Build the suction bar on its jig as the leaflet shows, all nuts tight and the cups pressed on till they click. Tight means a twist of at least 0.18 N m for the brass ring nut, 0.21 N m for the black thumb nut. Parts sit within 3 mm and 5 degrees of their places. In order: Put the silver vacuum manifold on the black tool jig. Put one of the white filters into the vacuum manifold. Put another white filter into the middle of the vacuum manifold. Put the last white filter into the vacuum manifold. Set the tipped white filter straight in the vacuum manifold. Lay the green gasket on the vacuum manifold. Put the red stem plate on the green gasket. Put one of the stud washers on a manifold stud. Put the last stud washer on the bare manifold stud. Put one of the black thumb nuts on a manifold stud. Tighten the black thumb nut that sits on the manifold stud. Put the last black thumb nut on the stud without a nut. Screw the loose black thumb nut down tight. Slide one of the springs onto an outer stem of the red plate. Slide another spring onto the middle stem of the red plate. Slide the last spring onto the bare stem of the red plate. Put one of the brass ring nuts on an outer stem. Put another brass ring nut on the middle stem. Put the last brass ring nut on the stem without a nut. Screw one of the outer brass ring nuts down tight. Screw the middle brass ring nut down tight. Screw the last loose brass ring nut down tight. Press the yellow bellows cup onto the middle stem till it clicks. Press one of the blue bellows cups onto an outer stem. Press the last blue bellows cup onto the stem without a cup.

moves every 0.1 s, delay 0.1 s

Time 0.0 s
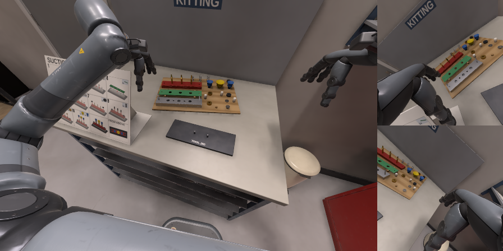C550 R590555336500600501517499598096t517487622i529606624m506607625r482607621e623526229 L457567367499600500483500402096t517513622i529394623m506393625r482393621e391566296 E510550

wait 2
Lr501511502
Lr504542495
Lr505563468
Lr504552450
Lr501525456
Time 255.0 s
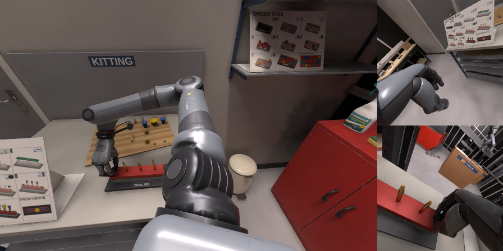C537 R418618339500600501483500402018t516529623i525564624m506564623r487540561e499543357 L383569177499600500587501451032t517478624i526429624m506429624r487460567e477522111 E423536

R501500497500551500500t503516496i499493498m500496499r500500497
R500501497500544500500t503514496i499494498r500501497
R500501498500538500500t504512497i500495499m500497499
R500501499500534501500t504509498i500497499m500498500
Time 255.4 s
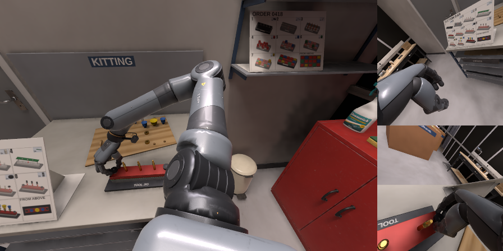C537 R417618339500600500422500437019t515528624i525564624m506564624r487541558e512531354 L383569177499600500587501451032t517478624i526429624m506429624r487460567e477522111 E423536

R500501498500529501500m500499500r500501499
R500501498500524500500t502508498
R500501498500522500500r500501499
R500500498500522501500t502509498i500495499m500498499e505497497
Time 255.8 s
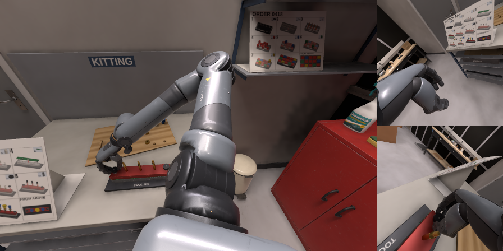C537 R418618339500600500402500478020t517528624i525565625m506564624r486542556e517524350 L383569177499600500587501451032t517478624i526429624m506429624r487460567e477522111 E423536

R500500497500523501500t502511497
R499501497500526500500t502513497i499494499m500496499
R499501498500529500500
R499500498500531501500t503512497
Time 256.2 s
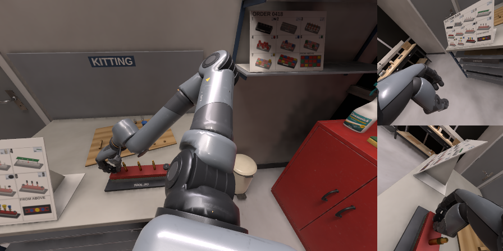C537 R418618339500600500401500511019t516529623i525565625m506564624r486543556e518524350 L383569177499600500587501451032t517478624i526429624m506429624r487460567e477522111 E423536

R498500498500538501500t503511497m500497499
R498500498500547500500t503510498i500495499
R498500499501553500500t503509498i500496499m500498499
R497500499501554500500t503508498
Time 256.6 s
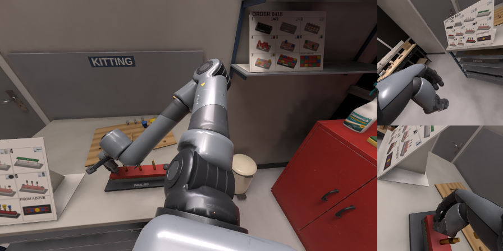C537 R417618339499600499426500567019t516528624i525565625m506564624r486543556e514530353 L383569177499600500587501451032t517478624i526429624m506429624r487460567e477522111 E423536

R498500500501554500500i500497499m500499500e457541511
R498500500501555500500t503507499r500500501
R498499500501554499500t501503500i500499500e452529500 Le500500500
R498499501501553499500t500499500i500501500m500500499r500500499
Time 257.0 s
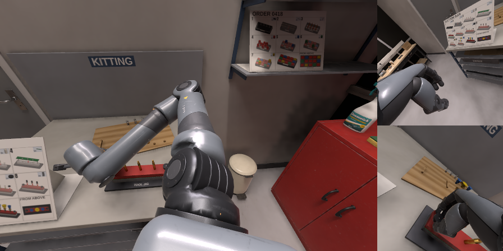C537 R417618339499600499509501600020t516528624i525565625m506565624r486543557e493549357 L383569177499600500587501451032t517478624i526429624m506429624r487460567e477522111 E423536

R498499500501538499500t500499500i500501500m500501500r500500499
R499500499501516499500t500498500i500502500m500502500
Rt500497500i500503500m500502500
Rt500496500i500504500m500503500
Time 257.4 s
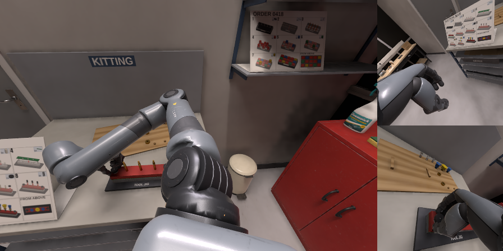C537 R417618339499600500541501591024t516526624i525566625m506567625r486543556e486553356 L383569177499600500587501451032t517478624i526429624m506429624r487460567e477522111 E423536

R500499500i500505500m500504500r500499505
Rt501498500m500502500r500497506
Ri500502500m500501500r500497507
Rr500499506
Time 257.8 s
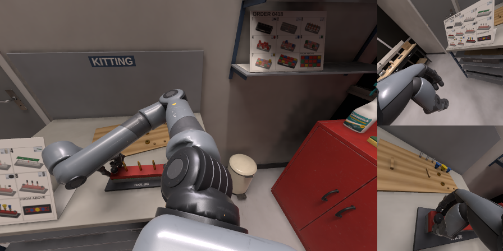C537 R417618339500600500541500591032t516523624i526571625m506571625r487540561e486553356 L383569177499600500587501451032t517478624i526429624m506429624r487460567e477522111 E423536

Rr500500505
R500500500500498500500i500499500r500501503
R500501500500490500500
R500501500500471500500
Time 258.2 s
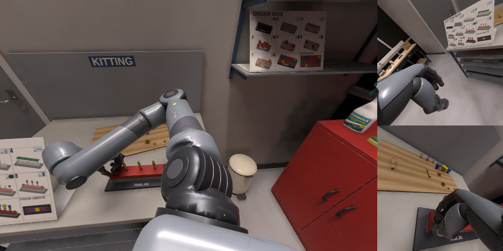C537 R417618339499600500538500592032t517522624i526571625m506571625r487540566e486553356 L383569177499600500587501451032t517478624i526429624m506429624r487460567e477522111 E423536

R500500499500454500500
R502500498500447500500
R502500498499446501500
R501500499499445501500
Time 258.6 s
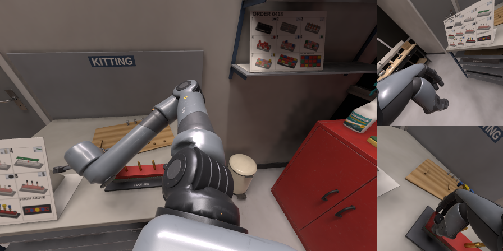C537 R417619339500600500473500596031t517522624i526571625m506571625r487540566e498546358 L383569177499600500587501451032t517478624i526429624m506429624r487460567e477522111 E423536

R501500499500445500500t500505500i500495500m500496500
R501500499500445500500t500506500i499494500m500495500
R501499499499452501500t500506500i499494500m500495500
R501499500499475501500t500502499i500498499m500500499
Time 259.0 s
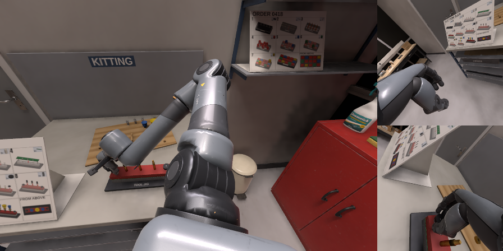C537 R417619339500600501411500546024t517526624i525566625m506567625r487540566e515530353 L383569177499600500587501451032t517478624i526429624m506429624r487460567e477522111 E423536

R500499501499501501500t500509497i500496498m500497498r500500499
R499500501499528500500t501517494i499493497m500493497r500500497
R498500501500547500500t502521493i499491497m500491497
R498499502500555500500t503528489i499487496m500487495r500500497
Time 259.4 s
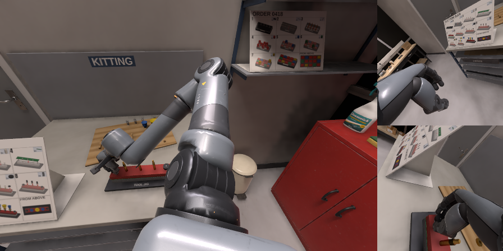C537 R417619338500600500419500559019t517529623i525563624m506566624r487540565e515529352 L383569177499600500587501451032t517478624i526429624m506429624r487460567e477522111 E423536

R499499502500556500500t504529489i499486496m500486495r500500497e458537512
R500499502501556500500
R500499502501556499500t503525491i499489496m500488496r500500497
R501499502501555499500t502518494i499493497m500492497
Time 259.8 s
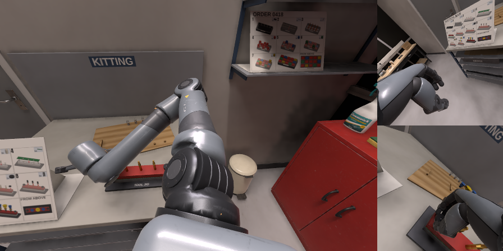C537 R417619339498600499490500600016t517530623i525562624m506565624r487540561e500545357 L383569177499600500587501451032t517478624i526429624m506429624r487460567e477522111 E423536

R501499501501547499500t501510498i500496499m500495499e465519496
R502499500500525499500t500503500i500499500m500499500r500500501
R502499499500499499500t500499500i500500501m500500499
R501499499500472500500i500501500m500501500
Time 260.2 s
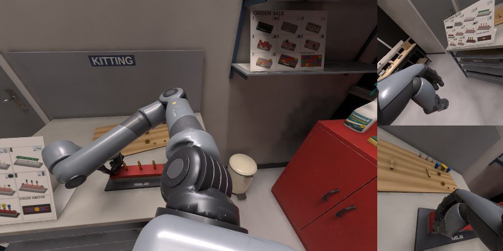C537 R417618339499600500539500592020t517528624i525564625m506567624r487540560e487552356 L383568177499600500587501451032t517478624i526429624m506429624r487460567e477522111 E423536

R501500498500453500500t500499499m500502499r500500501
R502500498500446500500t500499499i500502499m500502500
R502500499500444500500t499496500i501506500m500505500r500500502
R501500499500444500500t499495500r500500503
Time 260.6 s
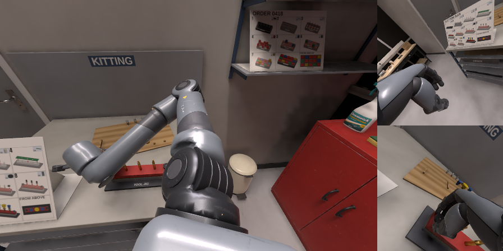C537 R417618339500600500477500597024t517526623i525565624m506569624r487540561e497546358 L383568177499600500587501451032t517478624i526429624m506429624r487460567e477522111 E423536

R500500498499444501500t499498501i500498501m500497501r500500505
R501500497499444501500i500496500m500496500
R502499498500451501500i500495500m500495500 L500500499
R501498499500473501500t501502500i500499500m500499500
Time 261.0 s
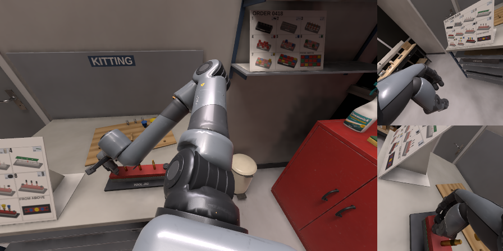C537 R417618339500600500410500544026t516523624i525565625m506568624r487540566e516528352 L383568177499600500587501451032t517478624i526429624m506429624r487460567e477522111 E423536

R500499499500499501500t501514497i500494498m500495498r500500499
R499500499500527500500t500504500i500499500m500497500r500500501
R499500500500547500500t501507498i500497499m500497499r500500499
R499500501500554500500t502518495i499492498m500492497r500500498e465534515
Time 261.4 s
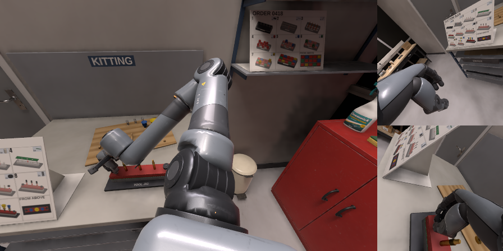C537 R417618339499600500428500570020t516527623i525563624m506566624r487540567e512533354 L383568177499600500587501451032t517478624i526429624m506429624r487460567e477522111 E423536

R499500501500555500500t504528490i499487496m500487495r500500497 L499500501
R499499501501555499500t503525491m500488495r500500497
R500499501501556499500t502516495i499493498m500492497r500500499
R500499501501555499500t500503499i500499499m500499499r500500501
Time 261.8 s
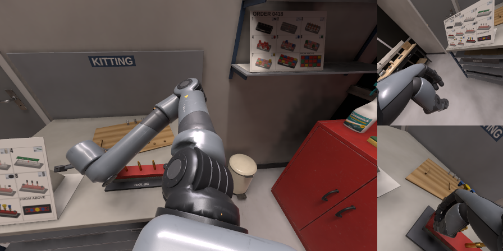C537 R417619339499600499493501600017t516530623i525562624m506565624r487540563e499545357 L383569177499600500587501451032t517478624i526429624m506429624r487460567e477522111 E423536

R500499500501548499500t500499500i500501500m500501500r500500502e464520495
R500499499501526499500i500501500
R500499499500499500500t500499500i500501500m500501500
R501500499500474500500t500498500i500502500m500501500
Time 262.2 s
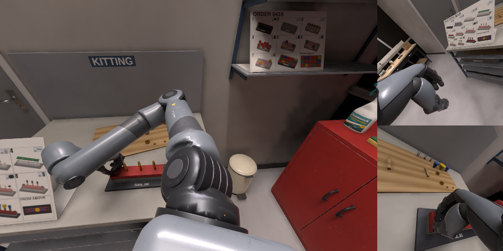C537 R417619339499600500541500591021t516528623i525564624m506568624r487540565e486553356 L383569177499600500587501451032t517478624i526429624m506429624r487460567e477522111 E423536

R501500499500458500500t500496500i500504500m500503500
R501500499500452500500t500496500
R501500499500451500500i500502500m500501500
R501500499500451500500i500503500m500501500r500500501
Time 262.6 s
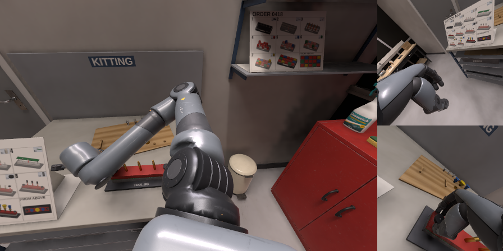C537 R417619339499600500485500599028t516524623i525568624m506570624r487540565e495548358 L383569177499600500587501451032t517478624i526429624m506429624r487460567e477522111 E423536

R501500499499450500500
R501499499499450500500i500503500r500500501
R501499499499451501500t501503500i500497500m500496500r500500501
R501500499499450501500t501504500
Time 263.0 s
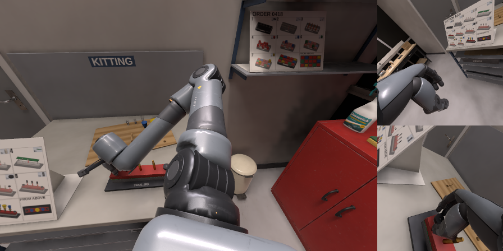C537 R417619339500600500422500563030t516523623i526570624m506571624r487540566e512534355 L383569177499600500587501451032t517478624i526429624m506429624r487460567e477522111 E423536

R501500500500457501500m500495500
R500499501500477501500t500503500i500496500m500496500
R500499501499501501500
R499499501499525500500t500509498i500497499m500496498r500500499
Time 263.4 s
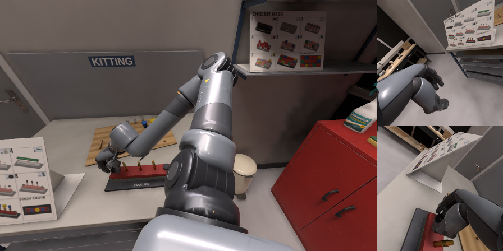C537 R417619339499600500402499521022t517527623i525565624m506565625r487540567e518526350 L383569177499600500587501451032t517478624i526429624m506429624r487460567e477522111 E423536

R499500500500542500500t502521493i499492497m500491495r500500497
R499500500501549500500t504532487i499486495m500485493
R498499501501550500500t504530488r500500497
R498499501500550500500m500484494r500500497e463534512
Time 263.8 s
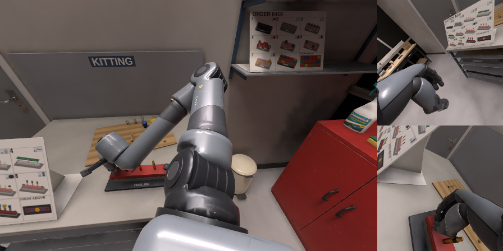C537 R417619339499600500432500574017t517530622i525562623m506565624r487540564e513533354 L383569177499600500587501451032t517478624i526429624m506429624r487460567e477522111 E423536

R499499501500550500500t504528489r500500497
R499499501501550499500t503525491i499490497m500486495r500500497
R500499501501550499500t502516495i500494498m500491497r500500499
R500499501501550499500t500504499i500499499m500498499r500500501e461522497
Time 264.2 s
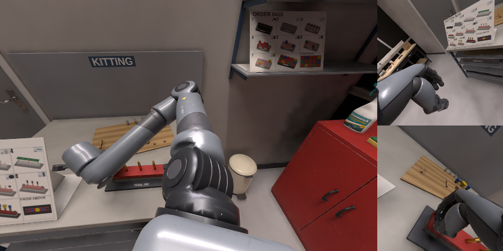C537 R417619339499600499501501600017t517530623i525562624m506565624r487541560e497547358 L383569177499600500587501451032t517478624i526429624m506429624r487460567e477522111 E423536

R500499500500543499500t500500499i500499500m500500499r500500502 L501500500
R500498500500523499500t500499500i500501500m500501500
R501499499500501499500i500501500m500501500
R501499499500483500500t501499500i500502500m500501500
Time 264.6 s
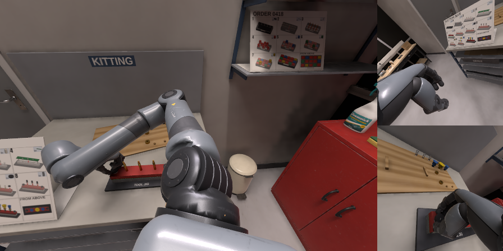C537 R417619339499600500547501588021t516528623i525564624m506567625r487541562e485553356 L383569177499600500587501451032t517478624i526429624m506429624r487460567e477522111 E423536

R501499499500476500500t500496500i500504500m500503499
R501499499500484500500t500496500
R500501499500494500500t500498500i500502500
R499501500t500498500i500502500m500501500r500500502
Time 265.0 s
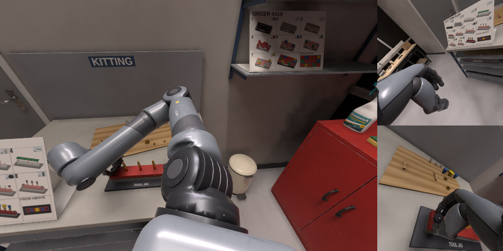C537 R417618339499600500523500597027t517524623i525568624m506570624r487541562e489551357 L383569177499600500587501451032t517478624i526429624m506429624r487460567e477522111 E423536

Rt500503501i500499501m500497501r500500505
Ri500498501
Rm500496501
Rt500501500i500499500m500499500
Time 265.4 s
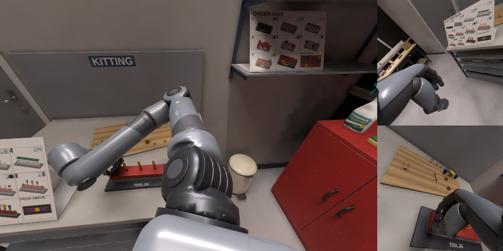C537 R417619339499600500523500597024t517526624i525567625m506568625r487540567e489551357 L383569177499600500587501451032t517478624i526429624m506429624r487460567e477522111 E423536

Rt501511498i500494499m500494498r500500498
Rt502521494i499489497m500489496r500500497
R500500500500505500500t503526491i499487496m500487495
R500500501500518500500t502522491i499489496m500489495r500500497
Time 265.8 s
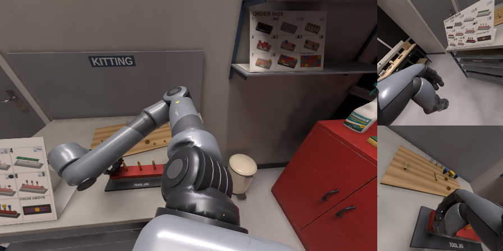C537 R417619339499600500524500597018t517530623i525564624m506566624r487541565e489551357 L383569177499600500587501451032t517478624i526429624m506429624r487460567e477522111 E423536

R501499501500525500500t501515495i499492498m500492497r500500499
R501499500500516500500t501503500i500499500m500498500r500500501
Rt501499500i500502500m500501500
Rt501498500i500502500m500501500
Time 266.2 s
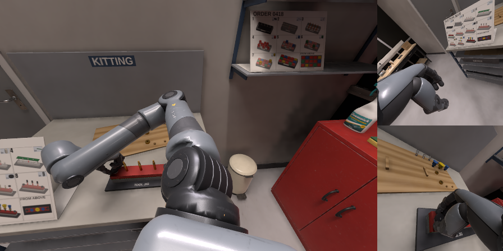C537 R417619339499600500548501588019t516529623i525564624m506567625r487541564e485554356 L383569177499600500587501451032t517478624i526429624m506429624r487460567e477522111 E423536

Rt501498500i500503500m500502500
R500500500t501498500i500503500m500502500
Rt500496500i500504500m500504500
Rt500497500m500502500
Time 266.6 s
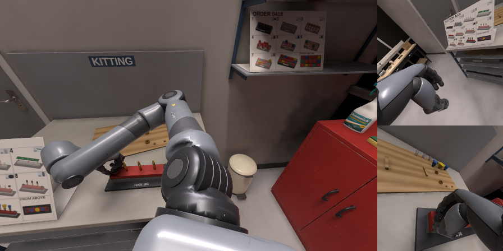C537 R417618339499600500547501588025t517527623i525567624m506569625r487541565e485554356 L383569177499600500587501451032t517478624i526429624m506429624r487460567e477522111 E423536

Rt500497500i500502500r500500501
Ri500501500
Ri500501500
R500500500500492500500r500500501
R500500500500472500500
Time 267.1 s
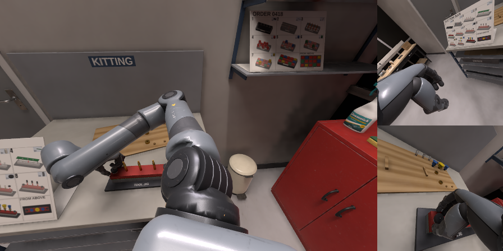C537 R417618339499600500546501589030t517523623i526570624m506571625r487541565e485554356 L383569177499600500587501451032t517478624i526429624m506429624r487460567e477522111 E423536

R501500500500454500500
R501500499500446500500
R501500498500445500500m500501500
R501500498499445501500
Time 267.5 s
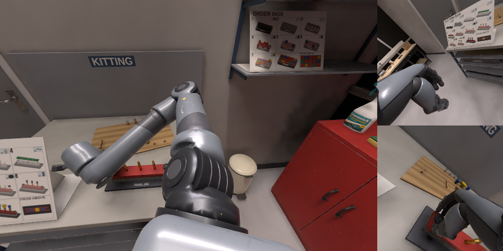C537 R417619339500600500480500598031t517523623i526571624m506571625r487540566e496547358 L383569177499600500587501451032t517478624i526429624m506429624r487460567e477522111 E423536

R501500499499444501500
R501499499499444501500r500500501
R501499499500451501500
R501499500500472501500
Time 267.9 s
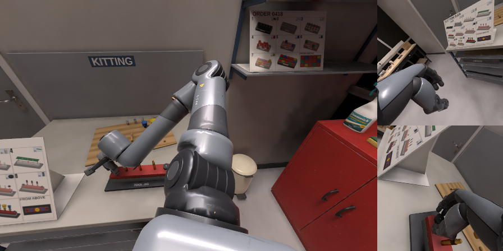C537 R417619339500600500415500552031t517523623i526571624m506571625r487540567e514531353 L383569177499600500587501451032t517478624i526429624m506429624r487460567e477522111 E423536

hold
hold
Rt500503500i500497500m500496500
Rt500509500i499491500m500490500
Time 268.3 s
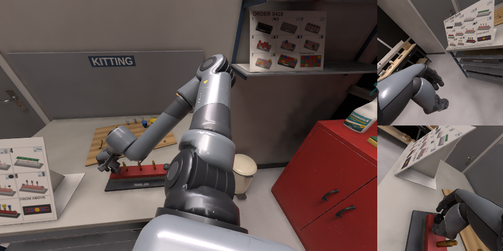C537 R417619339499600500408499539031t517523623i526571624m506571625r487540567e517527351 L383569177499600500587501451032t517478624i526429624m506429624r487460567e477522111 E423536

Rt500505499i500498500m500497499r500500499
Rt501518495i499492498m500492497r500500497
Rt503531488i499488495m500487493
Rt504537483i499483494m500483492r500500497
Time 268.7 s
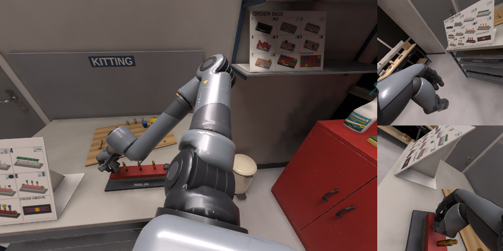C537 R417619339499600500408499539019t517529623i525564624m506565624r487541565e517527351 L383569177499600500587501451032t517478624i526429624m506429624r487460567e477522111 E423536

R499499501500507500500r500500497
R498499501500527500500t504537483i499483494m500481492r500500497
R498499502500546500500r500500497
R498499502500554500500r500500497e466536515
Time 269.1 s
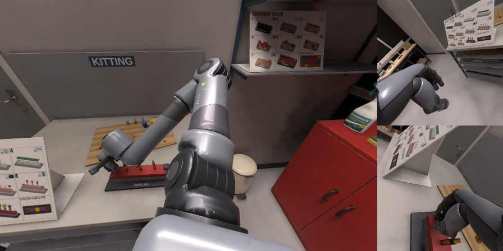C537 R417619339499600500421500562016t515531623i525562623m506565624r487541561e515530353 L383569177499600500587501451032t517478624i526429624m506429624r487460567e477522112 E423536

R499499502501556500500i499485494
R500499502501556499500t508535484i499486495r500501497
R501499502501549499500t509534485i499487496m500481492e459530502
R501499501501528499500t509533486i499488496m500482492
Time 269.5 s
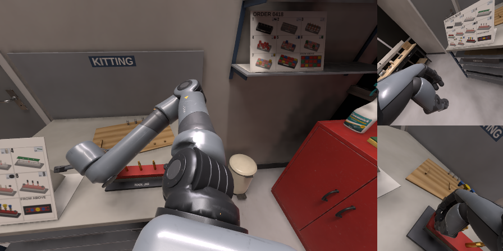C537 R417619339499600499492501600016t514531623i525561623m506566624r487541558e499546358 L383569177499600500587501451032t517478624i526429624m506429624r487460567e477522111 E423536

Rt509532486i499489496r500501499
Rt509530487i499490496m500483492
Rt509529488r500501499
R502499500500507500500i499490496m500484493
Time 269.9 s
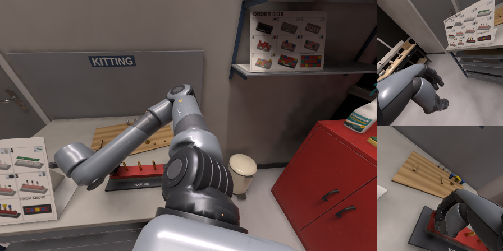C537 R417619339499600500507500600016t514531623i525561624m506566624r486542557e493550357 L383569177499600500587501451032t517478624i526429624m506429624r487460567e477522111 E423536

R502499501500528500500
R502499501500539500500e475513496
R502499500500526499500
R502499499500509500500t509531487m500482492
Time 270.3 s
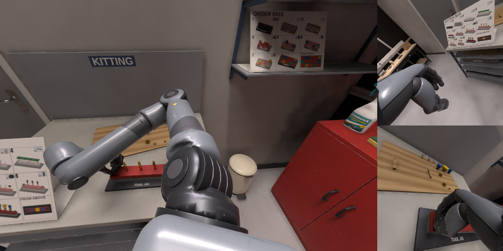C537 R417619340499600500543500590016t515531623i525561623m506567624r486543556e487553356 L383569177499600500587501451032t517478624i526429624m506429624r487460567e478522111 E423536

hold
R503499499500501500500
Rt510532486i499490496
Rt506522493i499493498m500487495
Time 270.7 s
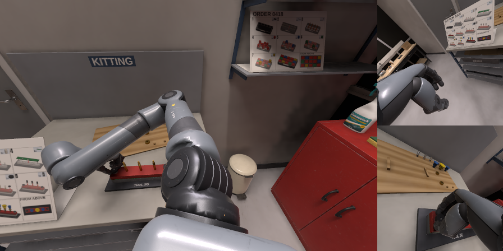C537 R417619339499600501546500589016t515531623i525561623m506567624r486543556e485554356 L383569177499600500587501451032t517478624i526429624m506429624r487460567e477522111 E423536

Rt502505499i500498500m500497499
Rt500499500i500501500m500501500
Rt500499500i500502500m500501500
Rt500499500i500502500m500502500
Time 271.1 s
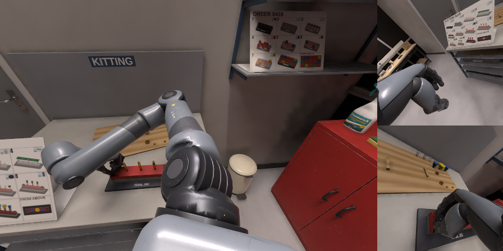C537 R417619340499600501546500589020t514528623i525562624m506568625r486543556e485554356 L383569177499600500587501451032t517478624i526429624m506429624r487460567e477522111 E423536

Rt500499500i500502500m500502500
Rt501494500i501506500m500505500r500499503
R500500499t502494500i501508500m500503500r500498506
Ri501508501m500501500r500497507
Rt501499500i500503501r500499506
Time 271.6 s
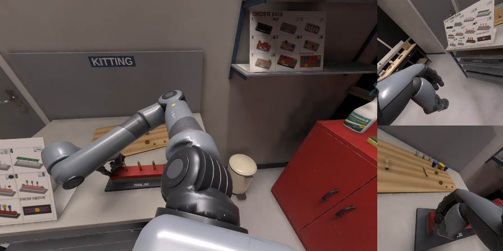C537 R417619339499600500547500588032t516522623i526570624m506572625r487541560e485554356 L383569177499600500587501451032t517478624i526429624m506429624r487460567e477522111 E423536

Rr500500504 L500500499
Ri500498500r500500503
Ri500499500r500500502
hold
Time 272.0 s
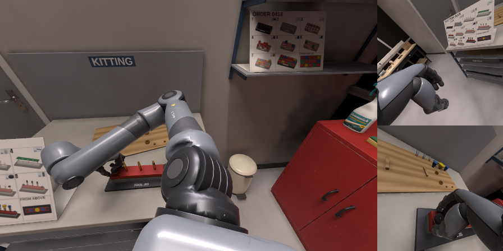C537 R417619339499600500547500588032t516522623i526571625m506571625r487540566e485554356 L383569177499600500587501451032t517478624i526429624m506429624r487460567e477522111 E423536

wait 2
R501500501 L500500501
R501500501500495500500
R500500500499476500500
R500500499499457500500
R501500499500447500500
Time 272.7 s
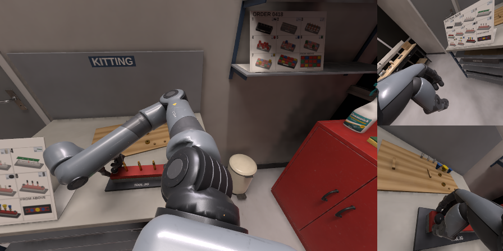C537 R417619340499600500532500595032t516522623i526571625m506571625r487540566e488553357 L383569177499600500587501451032t517478624i526429624m506429624r487460567e477522111 E423536

R502500499500445501500
R501499499500445501500
R501500498500444500500
R501500498499444500500
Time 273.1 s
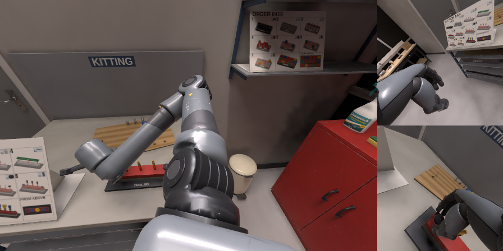C537 R417619339499600500454500589032t516522623i526571625m506571625r487540566e505540357 L383569177499600500587501451032t517478624i526429624m506429624r487460567e477522111 E423536

R501499499499448501500
R501499500500467501500
R501499501
R500500501
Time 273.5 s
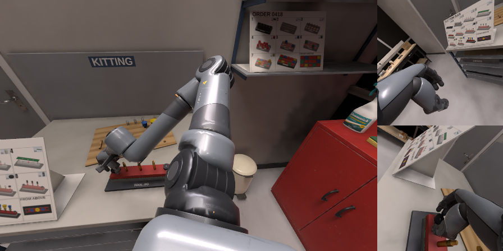C537 R417619339500600501408499539032t516522623i526571625m506571625r487540566e517528352 L383569177499600500587501451032t517478624i526429624m506429624r487460567e477522111 E423536

R500500501499500501500t501502500i500497500m500497500
R500500500t501508500i499491500m500491500
Rt500503500i500497500m500498500
Rt501511498i500495499m500495498r500500499
